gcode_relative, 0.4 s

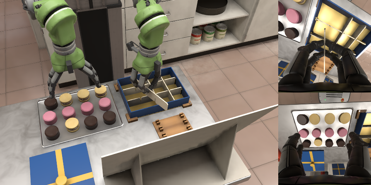R 400 -131 1011, 0 0 -100, -4 100 0, 126, tips 18 -74 147, 18 74 147, -18 74 147, -18 -74 147. L 434 96 979, -1 -5 -100, -45 89 -4, 0, tips 19 6 146, 18 -7 146, -18 -6 146, -18 7 146. Base. Camera 1014 -100 1630, -64 19 -75, 28 96 1

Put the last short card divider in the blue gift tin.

T2 G91 G1 X-43.7 Y-11.3 Z-5.1 A-1.0 B-0.2 C-18.7 S0.0
